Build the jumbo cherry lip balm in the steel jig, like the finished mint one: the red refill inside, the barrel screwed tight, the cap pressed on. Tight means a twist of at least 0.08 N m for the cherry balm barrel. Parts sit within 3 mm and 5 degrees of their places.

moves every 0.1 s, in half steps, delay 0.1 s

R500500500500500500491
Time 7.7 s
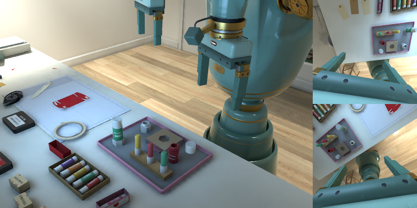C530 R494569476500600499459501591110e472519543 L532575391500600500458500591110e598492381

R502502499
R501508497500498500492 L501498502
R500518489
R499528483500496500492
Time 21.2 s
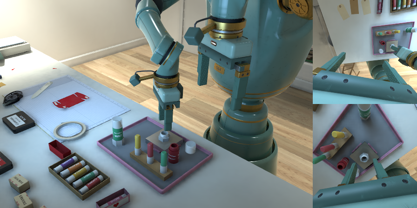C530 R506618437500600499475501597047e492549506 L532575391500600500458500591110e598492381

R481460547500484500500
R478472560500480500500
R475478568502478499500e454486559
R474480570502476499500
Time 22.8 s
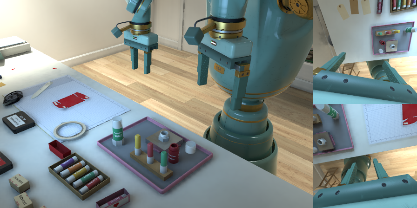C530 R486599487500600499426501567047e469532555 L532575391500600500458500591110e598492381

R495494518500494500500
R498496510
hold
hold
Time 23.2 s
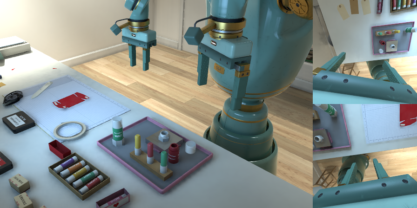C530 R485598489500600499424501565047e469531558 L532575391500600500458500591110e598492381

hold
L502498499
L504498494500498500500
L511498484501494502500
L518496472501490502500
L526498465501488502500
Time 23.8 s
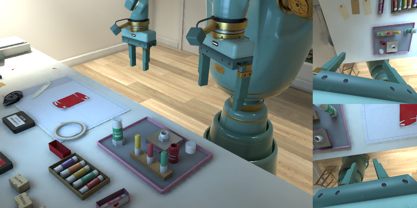C530 R485599489501600499424501565047e469531558 L533575389499600500456500590110e602494380

L531500460502486504500
L535504456502484506500
L542510456504482505500
L542520462509482505500
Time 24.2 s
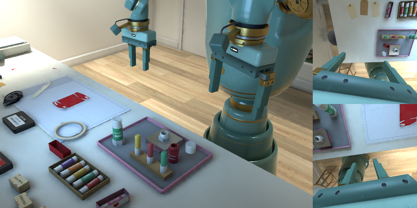C530 R485599489501600499424501565047e469531558 L539575381496600501447497585110e611498379

L539530470512484503500
L535540480514486503500e544570492
L525550493517490504500e537586490
L511558510519496505500e526596491
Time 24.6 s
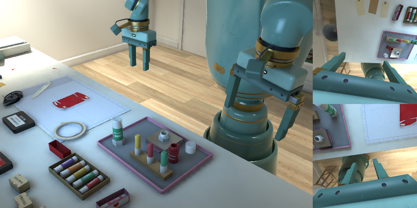C530 R485599489501600499424501565047e469531558 L548581374492599510438487577110e623512377

L493562525519502505500e502598490
L476562539519506503500e484600489
L460556548518510501500e463596490
L443550555515512500500e446586491
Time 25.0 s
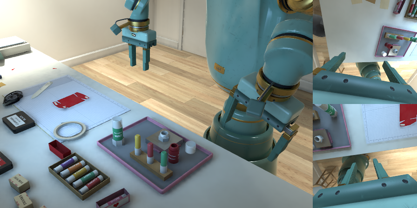C530 R485598489500600499424501565047e469531558 L546595379488596525439474575110e624533375

L430536559509512500500e429568492
L426530561506512499500e419554494
L423516558502510499500e413534496
L423506553495510498500e408520499
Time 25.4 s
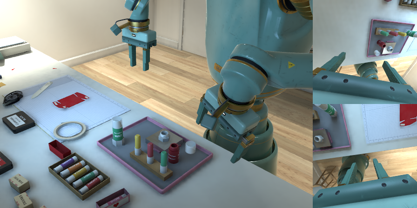C530 R485599489500600499424501565047e469531558 L532604391492594534445467577110e609549373

L424498551490510498500e404506500
L430492544486510497500e408492503
L435486535483510496500e414480507
L442482527480510498500e419472509
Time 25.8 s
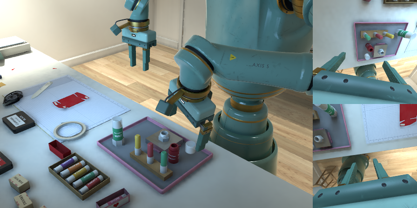C530 R485599489500600499424501565047e469531558 L516604402497596528451474583110e588551373

L450482522478508499500e430468511
L456480515478506501500e439466511
L463478510480506500500e448462512
L470480506483504501500e459468511
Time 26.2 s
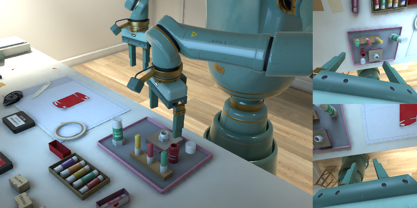C530 R485599489500600499424501565047e469531558 L504600407500599513456488589110e572544376

L477482501486502502500e470474511
L485486500487502501500e477478508
L491492500492502501500
L496496502
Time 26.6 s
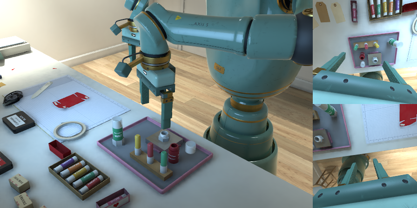C530 R485599489500600499424501565047e469531558 L498597407500600501459499591110e564537378

L498496501498500501500
hold
hold
L501500502500500500479
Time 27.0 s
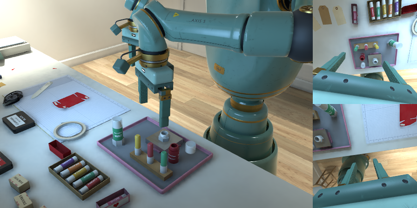C530 R485598489500600499424501565047e469531558 L498596407499600499459500591110e564537378

L501506502
L501512502502500499476
L498520501
L496528502500500500479
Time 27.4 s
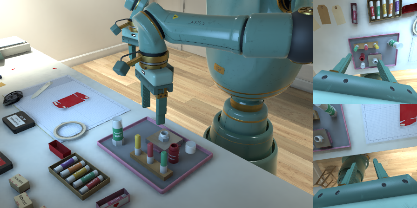C530 R485599489500600499424501565047e469531558 L498598408500600500459500591069e564538378

L496538502
L497542503500500500488
L497542503
L496542502
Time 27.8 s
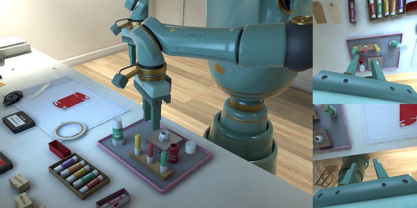C530 R485599489500600499424501565047e469531558 L497607408500600500459500591035e562543380

L498540501
L499534503
L501524502
L503516501
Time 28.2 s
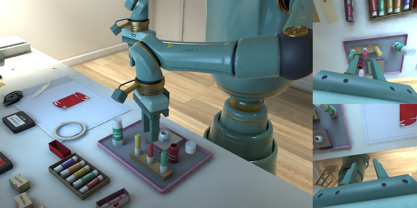C530 R485599489500600499424501565047e469531558 L496615408500600500458500591035e562547381

hold
L500500500
hold
hold
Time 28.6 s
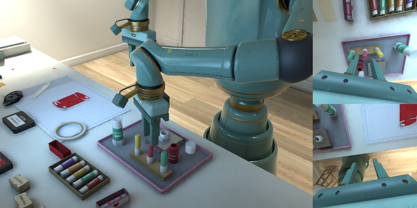C530 R485599489500600499424501565047e469531558 L496617408500600500459500591035e562548381

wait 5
L503502501
L503508501
L500514500
L500520500
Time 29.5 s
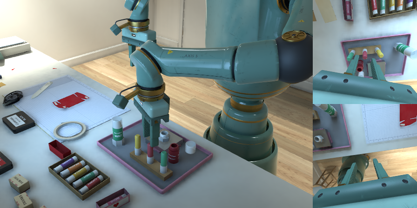C530 R485599489500600499424501565047e469531558 L496618408500600500459500591035e562549381

L500524500
L502526499
L503524501
L501522502
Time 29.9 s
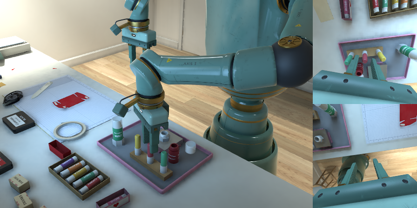C530 R485599489500600499424501565047e469531558 L496624408500600500459500591035e562552382

L500516500
L500510500
L500504500
hold
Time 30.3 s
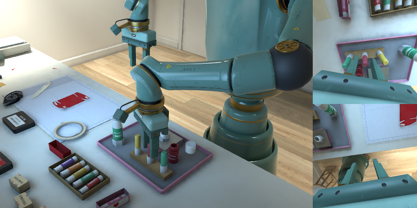C530 R485599489500600499424501565047e469531558 L496627408500600500459500591035e561553383

L503500501
hold
L500500500498500501497
L500498500
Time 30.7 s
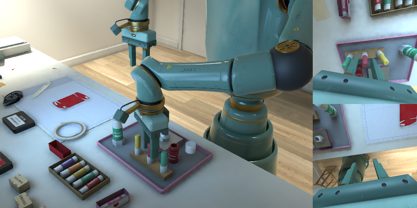C530 R485599489500600499424501565047e469531558 L496627408500600500459500591035e562554383

L501498502500500500497
hold
L500498500500500500497
hold
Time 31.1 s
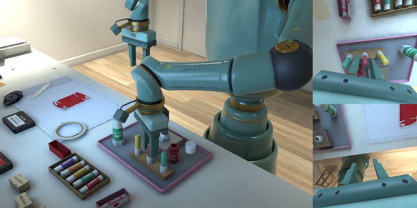C530 R485599489500600499424501565047e469531558 L496627408500600500458500591026e562554383

L500500500500500500497
hold
L503498501500500500497
hold
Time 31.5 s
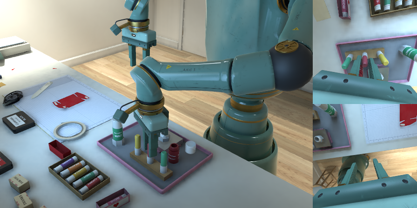C530 R485599489501600499424501565047e469531558 L496627408500600500458500591020e562554383

L500498500500500500497
L500500500
L500500500500500500497
hold
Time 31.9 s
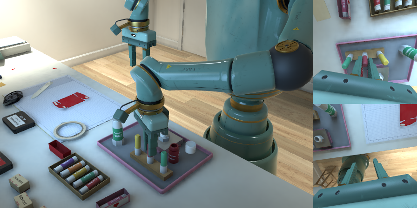C530 R485599489501600499424501565047e469531558 L496627408500600500458500591015e561553383

L501498502500500500497
hold
hold
L502500499
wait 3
L500496500
L501492502
L501488502
